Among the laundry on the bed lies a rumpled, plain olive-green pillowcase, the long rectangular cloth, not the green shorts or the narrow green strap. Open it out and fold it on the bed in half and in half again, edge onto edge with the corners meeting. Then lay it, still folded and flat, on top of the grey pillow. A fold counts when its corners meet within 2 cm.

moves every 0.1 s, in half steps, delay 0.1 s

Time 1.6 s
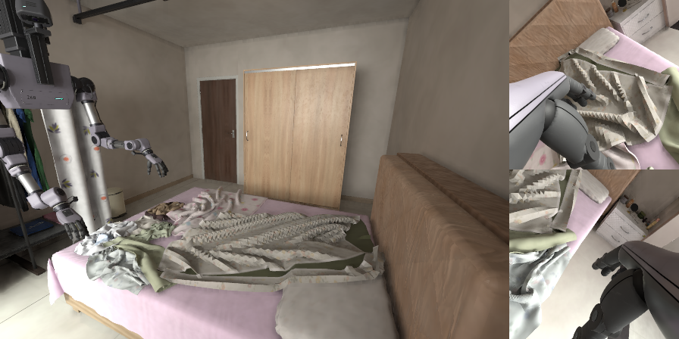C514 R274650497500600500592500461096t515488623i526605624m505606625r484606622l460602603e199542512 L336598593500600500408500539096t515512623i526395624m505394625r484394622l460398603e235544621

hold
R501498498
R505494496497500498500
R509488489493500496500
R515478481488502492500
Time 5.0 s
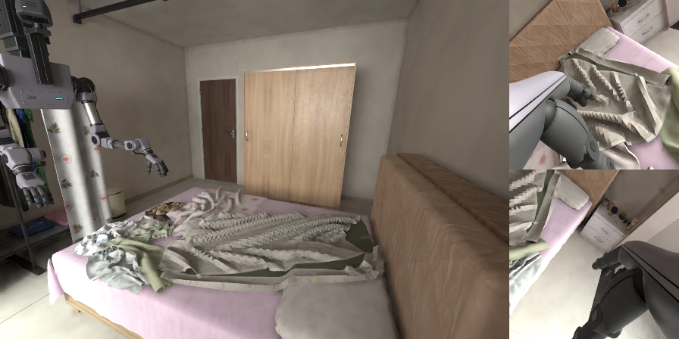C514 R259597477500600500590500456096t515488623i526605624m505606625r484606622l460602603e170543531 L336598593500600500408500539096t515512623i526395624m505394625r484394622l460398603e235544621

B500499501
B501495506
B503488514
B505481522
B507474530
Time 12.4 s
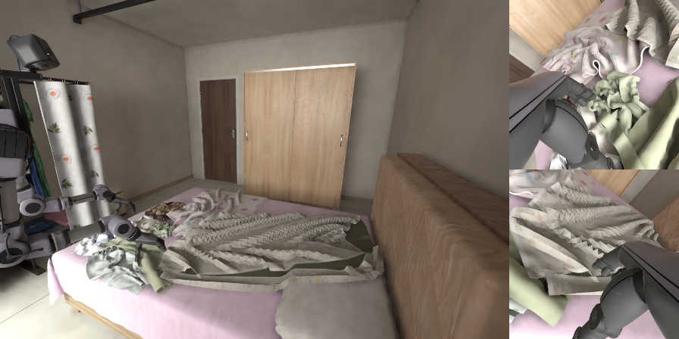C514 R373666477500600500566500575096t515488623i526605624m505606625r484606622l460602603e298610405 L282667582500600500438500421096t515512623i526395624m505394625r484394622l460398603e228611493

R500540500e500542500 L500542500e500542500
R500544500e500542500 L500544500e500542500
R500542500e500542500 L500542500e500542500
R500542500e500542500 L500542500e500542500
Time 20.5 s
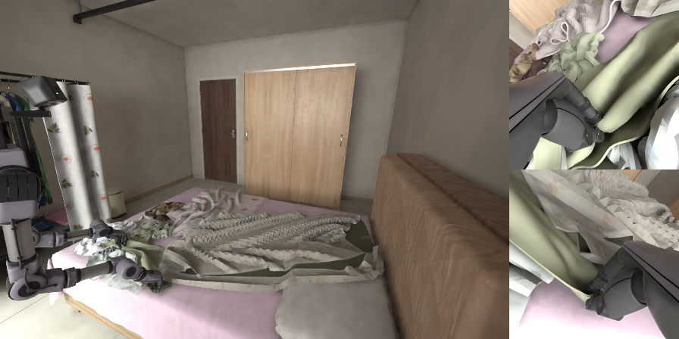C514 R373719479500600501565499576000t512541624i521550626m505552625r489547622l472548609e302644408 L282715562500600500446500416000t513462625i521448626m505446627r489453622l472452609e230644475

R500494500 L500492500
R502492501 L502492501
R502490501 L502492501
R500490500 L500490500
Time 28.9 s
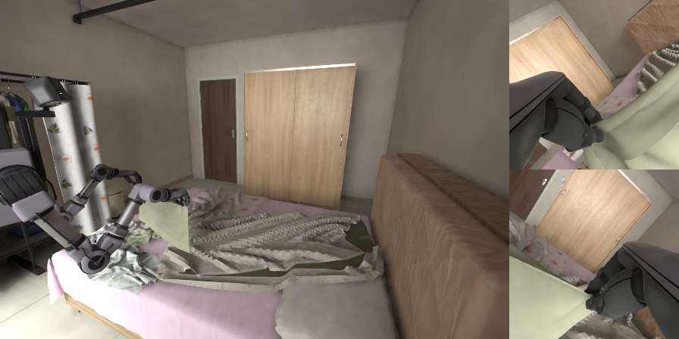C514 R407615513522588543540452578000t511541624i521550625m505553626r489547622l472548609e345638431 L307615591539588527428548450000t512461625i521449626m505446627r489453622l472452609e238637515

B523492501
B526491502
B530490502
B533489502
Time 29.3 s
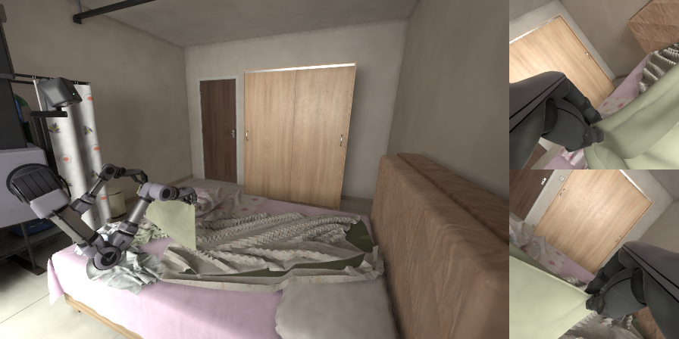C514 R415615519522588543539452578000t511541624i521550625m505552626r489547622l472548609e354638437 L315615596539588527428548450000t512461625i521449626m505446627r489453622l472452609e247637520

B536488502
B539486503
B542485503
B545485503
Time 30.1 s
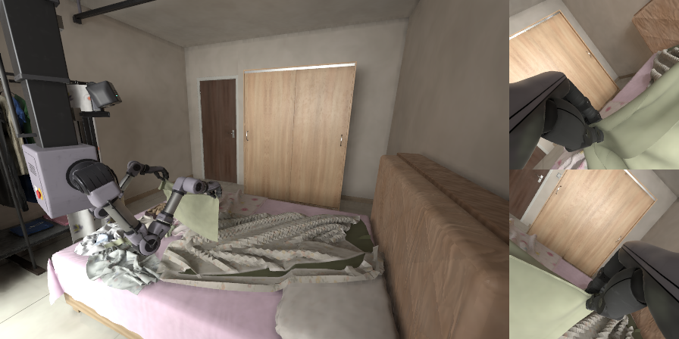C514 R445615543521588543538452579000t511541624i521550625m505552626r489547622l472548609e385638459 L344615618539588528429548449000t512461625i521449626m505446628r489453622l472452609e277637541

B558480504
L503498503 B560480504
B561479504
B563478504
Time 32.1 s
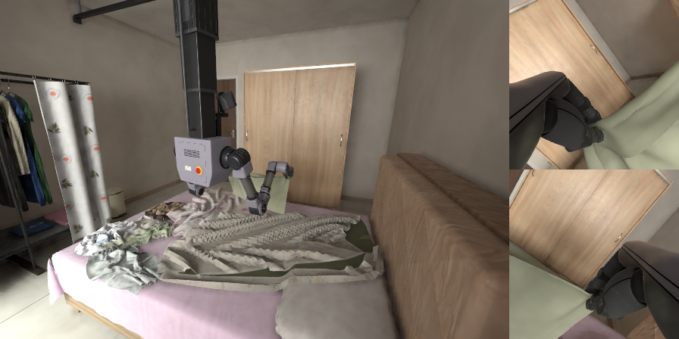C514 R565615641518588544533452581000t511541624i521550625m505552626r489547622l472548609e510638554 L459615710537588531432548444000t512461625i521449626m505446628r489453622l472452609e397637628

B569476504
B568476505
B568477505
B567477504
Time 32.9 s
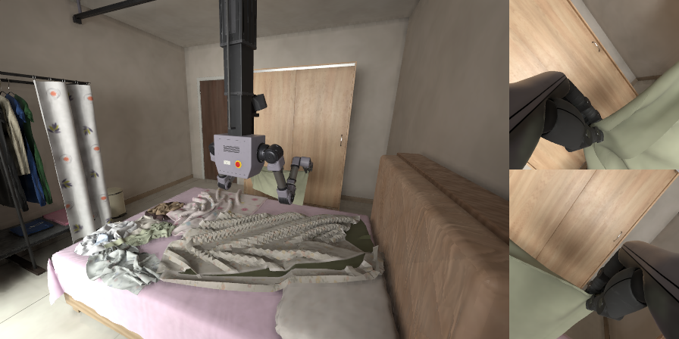C514 R611615683517588545531452582000t511541624i521550625m505552626r489547622l472548609e558638595 L504615749536588531434548442000t512461625i521449626m505446628r489453622l472452609e443637666

B557480503
B555481503
B552482503
B549483503
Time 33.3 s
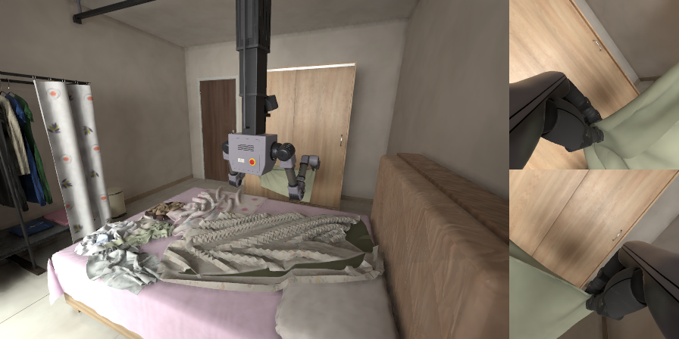C514 R631615701517588545530452582000t511541624i521550625m505552626r489547622l472548609e579638612 L523615766536588532434548442000t512461625i521449626m505446628r489453622l472452609e463637683

B547484503
B545485503
B543486503
B539487503
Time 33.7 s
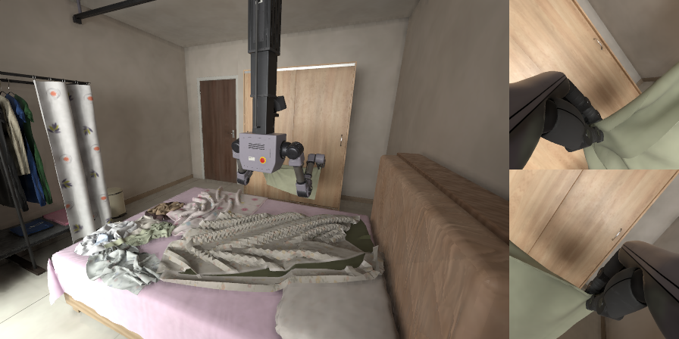C514 R647615716516588545529452583000t511541624i521550625m505552626r489547622l472548609e595638627 L538615780536588532435548441000t512461625i521449626m505446628r489453622l472452609e479637696

B536487502
B533488502
B531490502
B527491502
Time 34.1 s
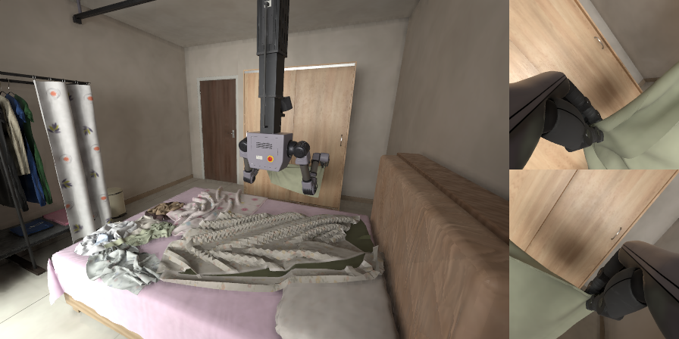C514 R659615728516588545529452583000t511541624i521549625m505552626r489547622l472548609e608638638 L550615791535588532435548441000t512461625i521449626m505446628r489453622l472452609e491637707

B524492501
B520493501
B516494501
B513495501
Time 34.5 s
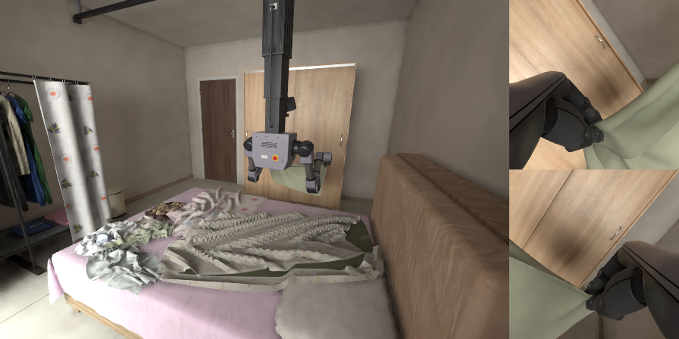C514 R667615736516588545528452583000t511541624i521550625m505552626r489547622l472548609e617638646 L557615799535588533436548440000t512461625i521449626m505446628r489453622l472452609e499637714

B510497501
B507498501
hold
hold
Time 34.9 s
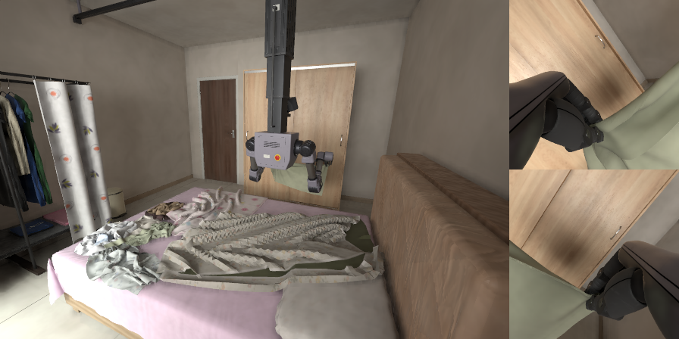C514 R670615740515588545528452583000t511541624i521550625m505552626r489547622l472548609e620638650 L561615802535588533436548440000t512461625i521449626m505446628r489453622l472452609e503637717

hold
hold
hold
hold
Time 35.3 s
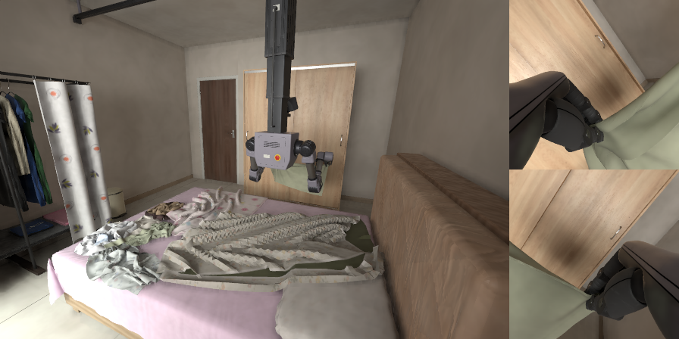C514 R670615740515588545528452583000t511541624i521550625m505552626r489547622l472548609e620638650 L560615802535588533436548440000t512461625i521449626m505446628r489453622l472452609e503637717

hold
R500506500 L500504500
R500518500e500518500 L500518500e500518500
R500534500e502536501 L500536500e500536500
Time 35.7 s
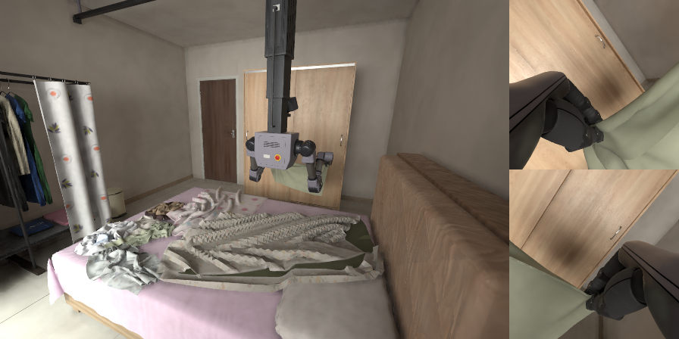C514 R670616740515588545528452583000t511541624i521550625m505552626r489547622l472548609e620639649 L561615802535588533436548440000t512461625i521449626m505446628r489453622l472452609e503638717

R500546500e500546500 L500546500e500546500
R500544500e500544500 L500544500e500542500
R500538500e502540501 L500538500e501540503
R500526500e503530504 L500526500e501530503
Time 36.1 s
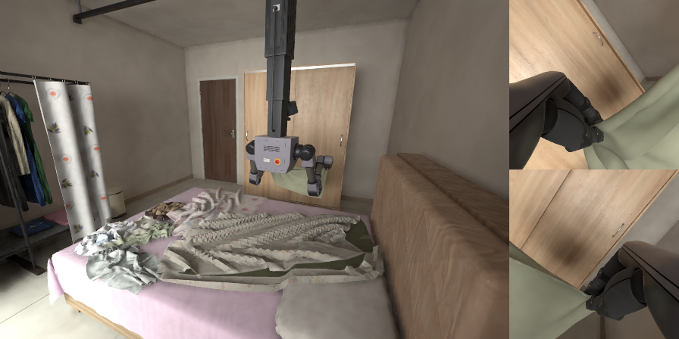C514 R670625740515588545528452583000t511541624i521550625m505552626r489547622l472548609e620648649 L561625802535588533436548440000t512461625i521449626m505446628r489453622l472452609e503648717

hold
hold
hold
hold
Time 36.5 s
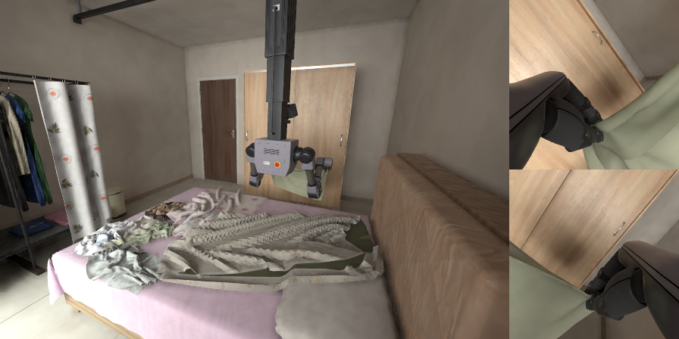C514 R670627740515588545528452583000t511541624i521550625m505552626r489547622l472548609e620650650 L561627802535588533436548440000t512461625i521449626m505446628r489453622l472452609e503649717

hold
hold
hold
hold
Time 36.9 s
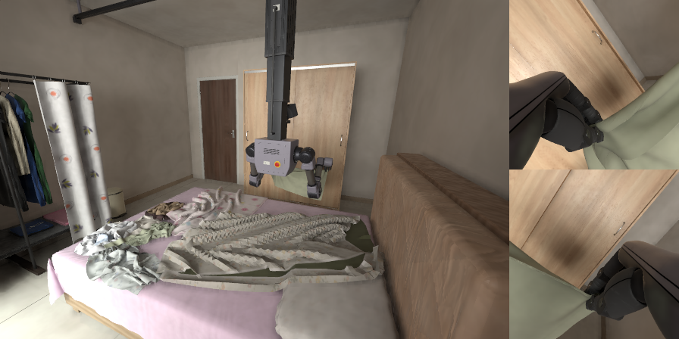C514 R670627740515588545528452583000t511541624i521550625m505552626r489547622l472548609e620650650 L561627802535588533436548440000t512461625i521449626m505446628r489453622l472452609e503649717

hold
R501502498 L500502496
R510510494497500501500 L504512479498504504500
R520520487495498502500 L507524459496506504500
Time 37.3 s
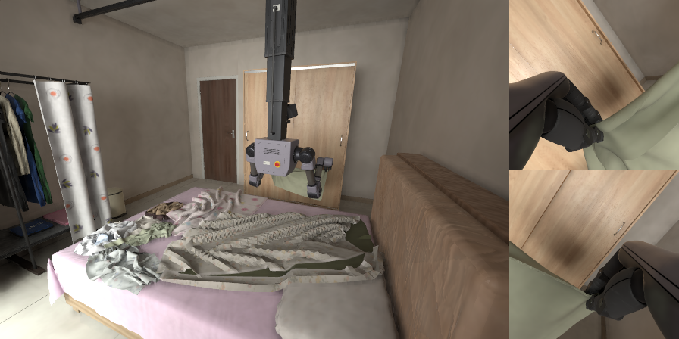C514 R670627740515588545528452583000t511541624i521550625m505552626r489547622l472548609e620650649 L561627802535588533436548440000t512461625i521449626m505446628r489453622l472452609e503650717

R528532480492498503500 L509538442493508505500
R530540472489498504500 L507548432492512507500
R521548468488498505500 L500556433493512510500
R509554464489498504500 L494560436493512510500
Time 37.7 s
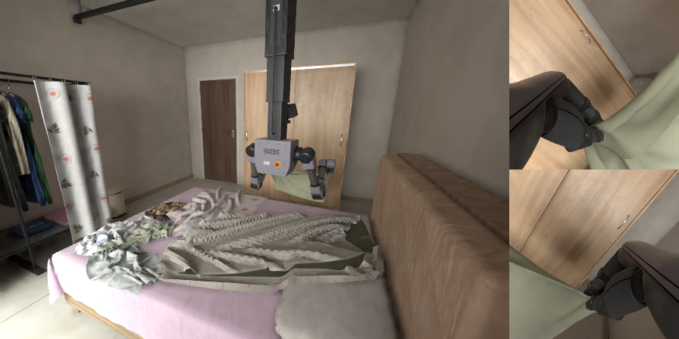C514 R676635735513591539528459587000t511541624i521550625m505553626r489547622l472548609e629649639 L562636789533591526429542443000t512461625i521449626m505446628r489453622l472452609e506654704

R498564459489498504500 L488564438492512512500
R490568453487498503500 L484566443492514512500
R484572447487498503500 L482572446495514511500
R481572444489498504500 L480574450495512511500
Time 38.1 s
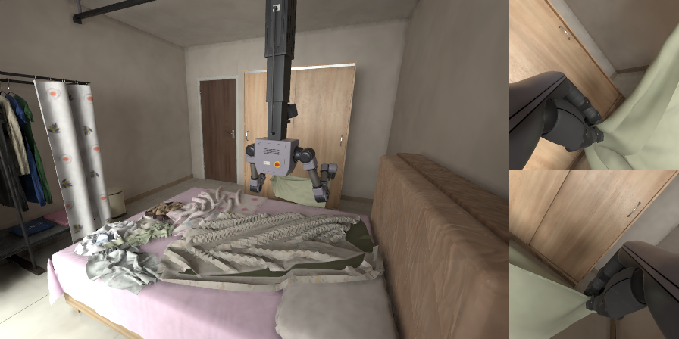C514 R675647727510594533528466590000t511541624i521550625m505553626r489547622l472548609e629650629 L560648777528594520422534447000t512461625i521449626m505446628r489453622l472452609e504656694

R479572440489498504500 L479576449493512510500
R478570442489498504500 L480574450493512510500
R478570446489498504500 L480572454495512511500
R479572447489498504500 L482570455495512511500
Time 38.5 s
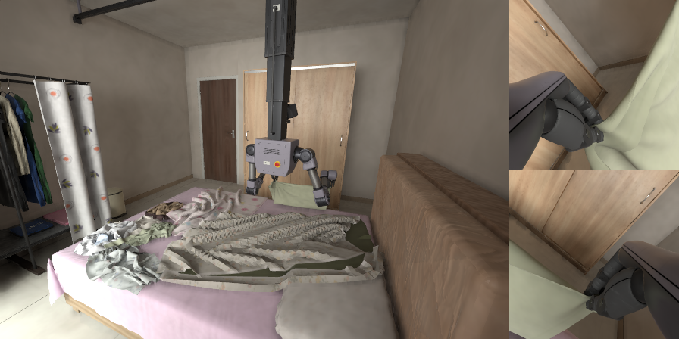C514 R670664712507597524527475593000t511541624i521550625m505553626r489547622l472548609e624650609 L555667764521597513415525454000t512461625i521449626m505446627r489453622l472452609e496657679

R479572449489498504500 L483570453495512511500
R479570449489498504500 L482570451495512511500
R478568446487498503500 L482568451495512511500
R474562445489498504500 L480562450496512509500
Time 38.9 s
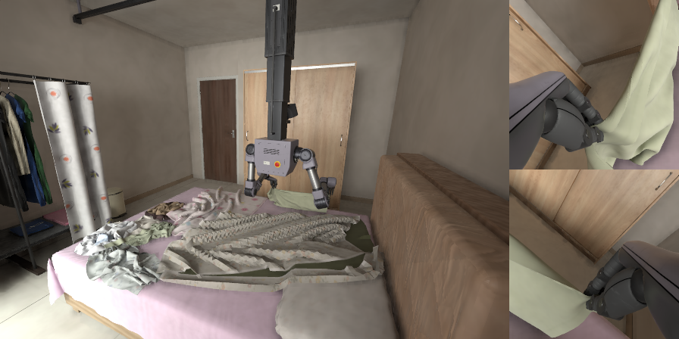C514 R666678702505598517526482595000t511541624i521550625m505553626r489547622l472548609e620649601 L551680755515598508410517461000t512461625i521449626m505446627r489453622l472452609e493656671

R471556441489498504500 L479560447496512509500
R471548437489498504500 L477556444496512509500
R474540436492496503500 L478552442496514507500
R474534431495496502500 L477548439496516507500
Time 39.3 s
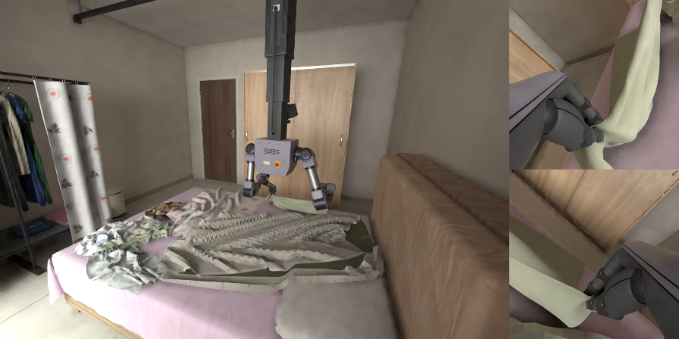C514 R660690689502600509525490596000t511541624i521550625m505553626r489547622l472548609e615646590 L546693744509599504406510468000t512461625i521449626m505446627r489453622l472452609e490654662

R472528430495496502500 L476542437499516506500
R471524432495496502500 L474536436499516506500
R470520434495496502500 L473536437499516506500
R471518437495496502500 L474536440497516505500
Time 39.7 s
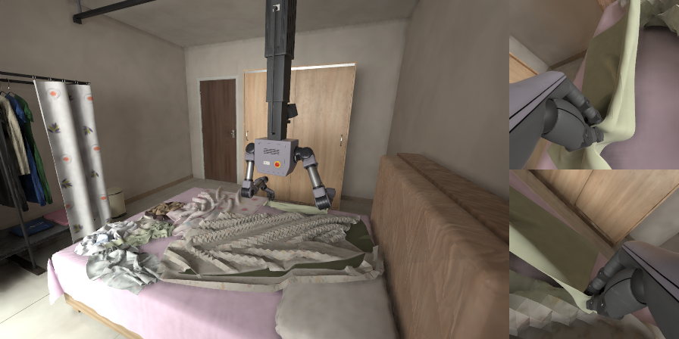C514 R654696674501600505522495597000t511542624i521550625m505553626r489547622l472548609e614638576 L541703730505600502402505480000t512461625i521448626m505446627r489453622l472452609e487651652

R472518435495496502500 L474536440497516505500
R473518437496496500500 L476534441500514504500
R479516445496498500500 L480532445500512504500
R484514456497498501500t508533483i498481491 L481524457498510504500t507465483i498522490m500514493
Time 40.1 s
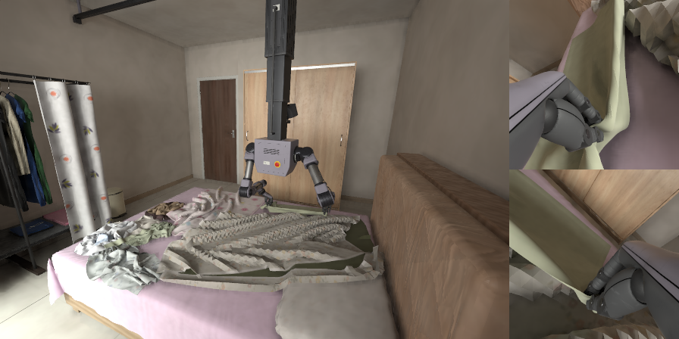C514 R648700660501600502520498598000t511542624i521550625m505553626r489547622l472548609e614628565 L535710717502600501400502491000t512461625i521448626m505446627r489453622l472452609e484646644

R491508478497498501500t506521490i499491496m500497497r499507501l499507501 L489514477499506502500t505477490i499512495m500505496r499493501l499493502
Rt504496499i501513502m500511500r498520502l496519502 Lt503502498i501492500m500489499r498480502l496482502
R501500503t504477501i502525501m500522500r497529501l495526500 Lt503521500i502478499m500480498r497471501l495475500
Rt504473501i502525499m500520500r498518499l496518499 Lt503524501i502479500r498482499l496482499
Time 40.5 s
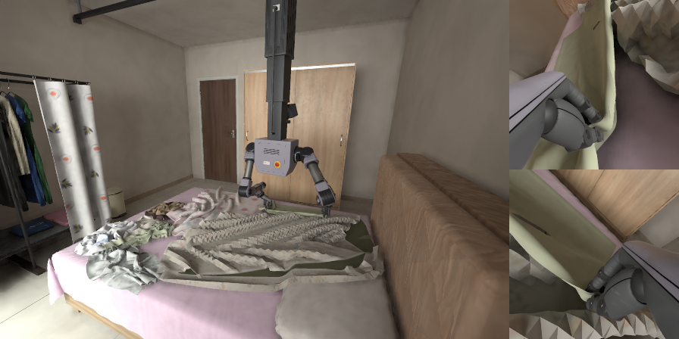C514 R646702655500600500519500598002t513541623i521556627m505559625r488561624l469561611e613624561 L533714711500600500400500496005t514462623i521444626m505440626r488439624l469439611e483644640

Rt501480500m500513499l498508499 Lt501519500i502482499m500487499l498492499
Rt500493500i501506499m500504500r500503499l499504499 Lt500506500i501493500r500497499l499495499
Ri500501500m500501500r500503499 Lr500497499
R500500500 Li500501500
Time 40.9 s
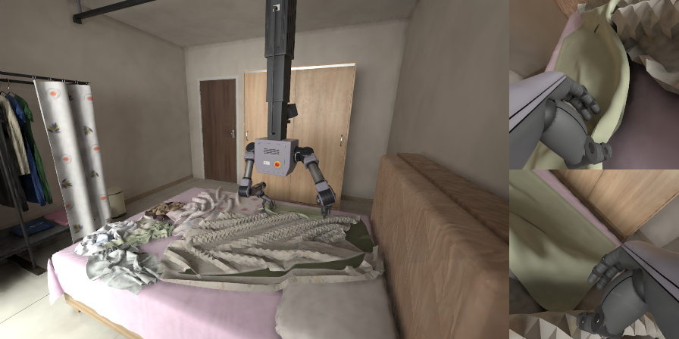C514 R646702654500600500519500598045t515517624i523577625m505576625r487574622l466575610e613624561 L533714711500600500400500496045t515483624i523423625m505424625r487426622l466426610e483644640

Rl500501500 Ll500499500
hold
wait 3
R500498500 L499496502
R504482506500494500500 L497480505500502500500
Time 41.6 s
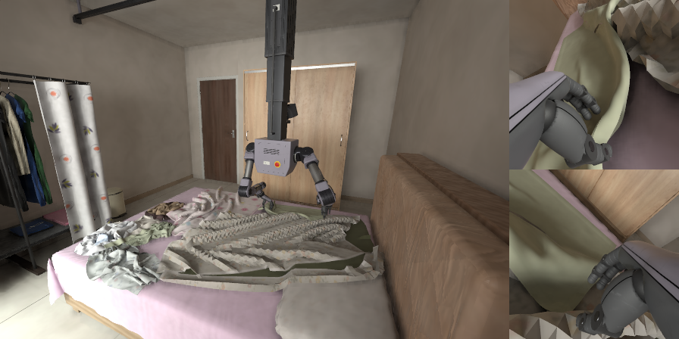C514 R646702654500600500519500598045t515517625i523577625m505576625r487577621l466577609e614623561 L533714711500600500400500496044t515483625i523424625m505423625r487423621l466423609e483644640

R508464511500488500500 L496462513500504500500
R517448520500484500500 L496444522500506500500
R521440529500478500500 L495430533500508500500
R524450537500472500500 L494440544498508499500
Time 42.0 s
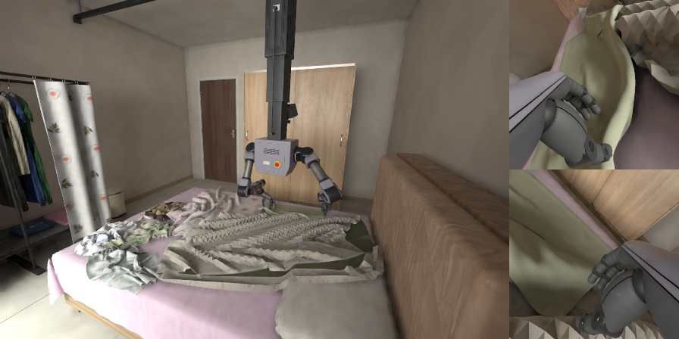C514 R647695657500600500511500599045t515517625i523577625m505576625r487577621l466577609e625617560 L532706714500600501400500499044t515483625i523424625m505423625r487423621l466423609e480645642

R527464545500468500500 L493452555500508500500
R528482552500468500500 L494472562500508500500
R530492555500468500500 L495482564500508500500
R530498555499468502500 L493490564500508500500
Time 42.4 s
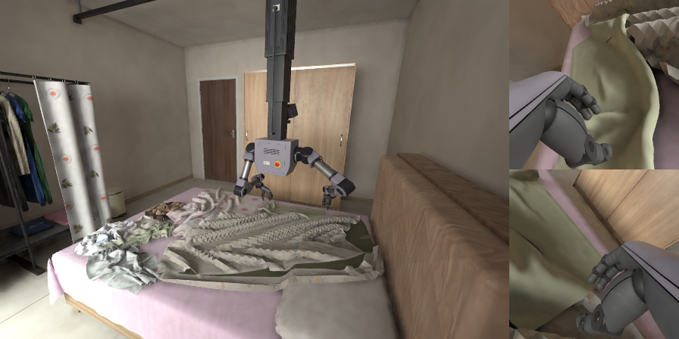C514 R653687666501600499488501599045t515517625i523577625m505576625r487577621l466577609e644610567 L531696725500600501400500505044t515483625i523424625m505423625r487423621l466423609e472649656

R532500556499466502500 L494492566500508500500
R532502561502464501500 L495494569498508499500
R530502564502464501500 L496494570498508499500
R531500563500466500500 L496492570500508500500
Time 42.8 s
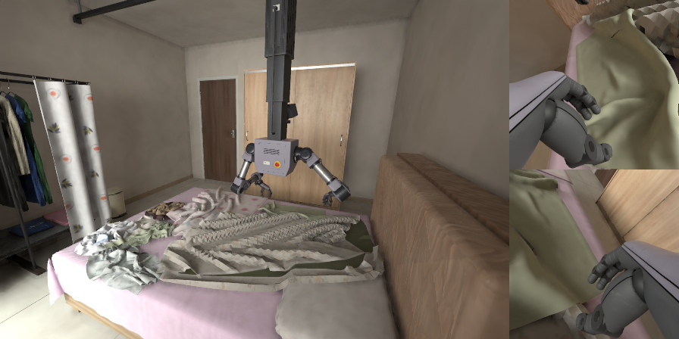C514 R660687678500600500464500593045t515517625i523577625m505576625r487577621l466577609e644626581 L530694739500600500401500511044t515483625i523424625m505423625r487423621l466423609e465650675

R534500562500466500500 L496492567500508500500
R536500563500466500500 L496492567500510500500
R533500563500466500500 L495492564500508500500
R531500558499468497500 L495492564501508498500
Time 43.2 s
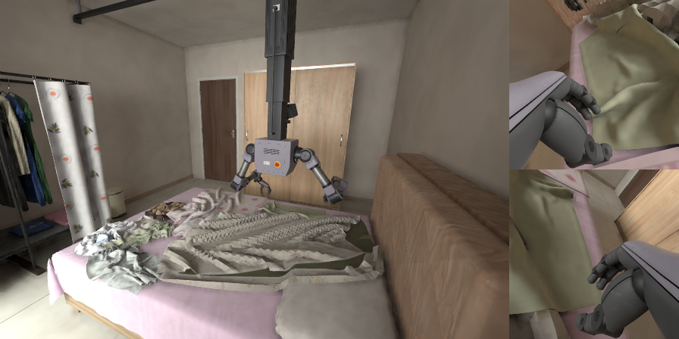C514 R667688691499600500442499581045t515517625i523577625m505576625r487577621l466577609e642639604 L529692753500600499402500517044t515483625i523424625m505423625r487423621l466423609e464649692

R527500549499472497500 L496494556501506498500
R518500527498484499500 L499496533500504500500
hold
hold
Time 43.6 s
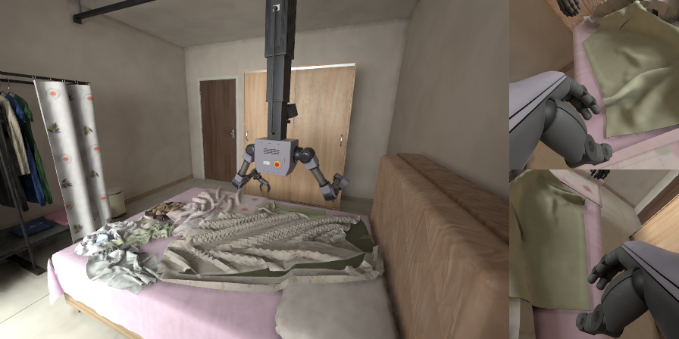C514 R673687702500600500427500568045t515517625i523577625m505576625r487577621l466577609e643643625 L528691765500600500402500522044t515483625i523424625m505423625r487423621l466423609e466648703

L498502495
R499500502
hold
L501500503
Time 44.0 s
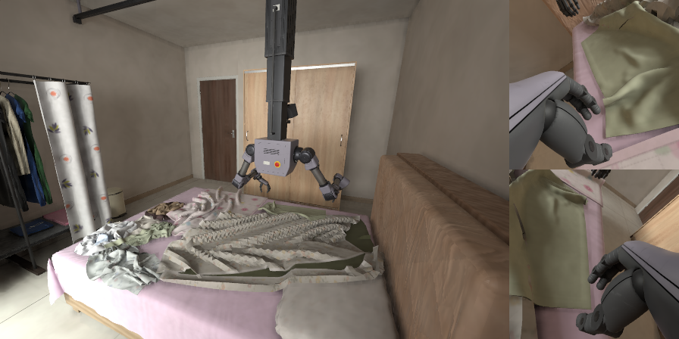C514 R673688701500600500427500568045t515517625i523577625m505576625r487577621l466577609e643643625 L528691764500600500402500522044t515483625i523424625m505423625r487423621l466423609e466648703

R499500497 L501500503
hold
hold
hold
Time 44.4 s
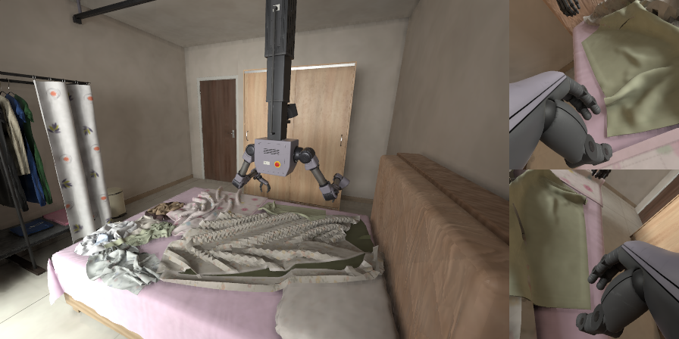C514 R673688701500600500427500568045t515517625i523577625m505576625r487577621l466577609e643643625 L528691765500600500402500522044t515483625i523424625m505423625r487423621l466423609e466648704

R495520515500490500500 L513516497502508501500
R488540532500480500500 L526532493502516501500
R483548547502474501500 L537538494500522500500
R481552551501472498500 L540540496500524500500
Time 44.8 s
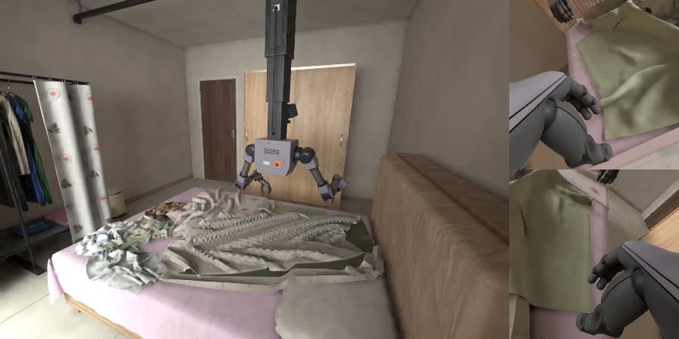C514 R671693706500600500421500561045t515517625i523577625m505576625r487577621l466577609e640644632 L531695764500600500404500530044t515483625i523424625m505423625r487423621l466423609e472650703

R479554547501472498500 L540544496500524500500
R478554545500472500500 L538546492500524500500
R482550540500474500500 L533544492500524500500
R485546535501478498500 L528542494502520501500
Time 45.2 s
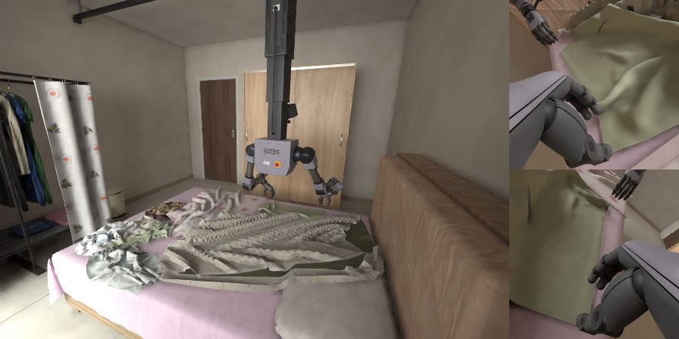C514 R666705716499600500410499543045t515517625i523577625m505576625r487577621l466577609e635643651 L540705763500600500411500546044t515483625i523424625m505423625r487423621l466423609e488654703

R489544526501484498500 L522544496502514501500
R492542516 L513544496
R496538509 L507538499500502500500
R497534505500498500500 L501534503
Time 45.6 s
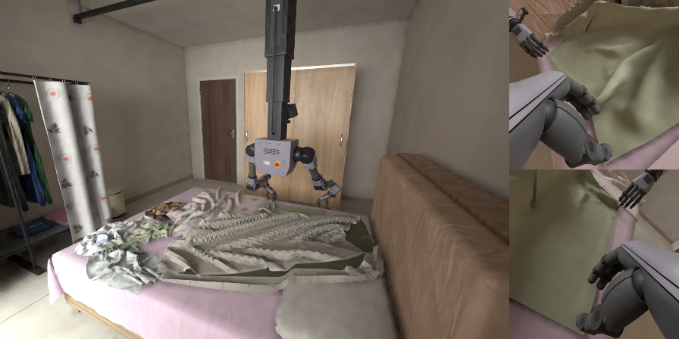C514 R665714721499600501406499534045t515517625i523577625m505576625r487577621l466577609e635637664 L544714762500600500416500554044t515483625i523424625m505423625r487423621l466423609e497654704

R499530502 L498530504
R502528501 L499526502
L500514500
R502504501
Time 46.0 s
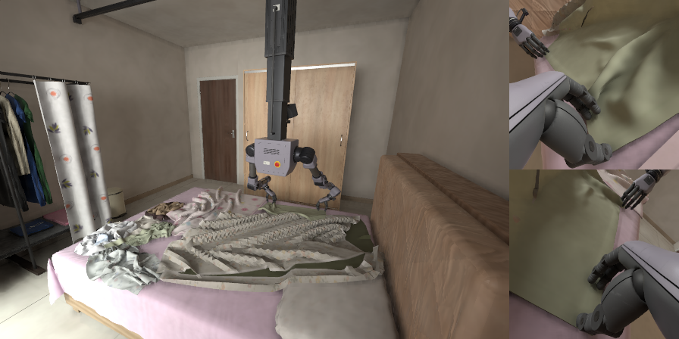C514 R664720721499600501406499533044t516517625i523577625m505576625r487577621l466577609e637631671 L544720763500600500416500554044t515483625i523424625m505423625r487423621l466423609e499654705

hold
Lm500501501
Rt499503500i500497500m500497500r500497500l501496500 Lt500495500i500504500m500503501r500503500l501504500
Rt499505500i500495500m500495500r500495500l501495500 Lt500494500i500505500m500505500r500505500l501506500
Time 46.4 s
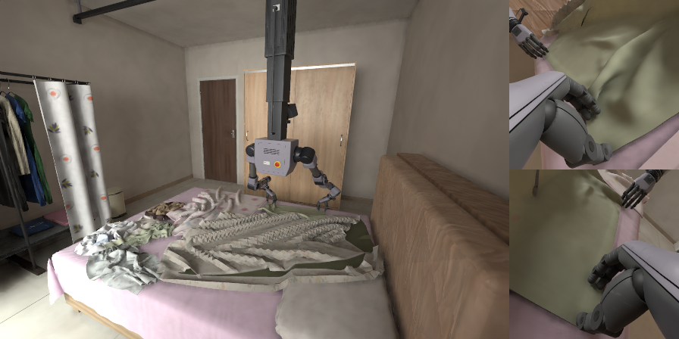C514 R665720721500600501406500533044t516518625i523577625m505577625r487577621l466577609e638630673 L544720763500600501416500554044t515483625i523424625m505424625r487423621l466423609e499654705

Rl501495500 Lt500494500i500505500m500506500l501506500
Rt499505500i500495500m500495500r500496500l501495500 Lt500495500i500505500m500506500r500504500l501505500
Rt499505500i500495500m500495500r500496500l501495500 Lt500495500i499505500m500506500r500504500l501505500
R495504497t499506500i500495500m500495500r500496500l501495500 Lt500494500i499505500m500506500r500504500l501505500
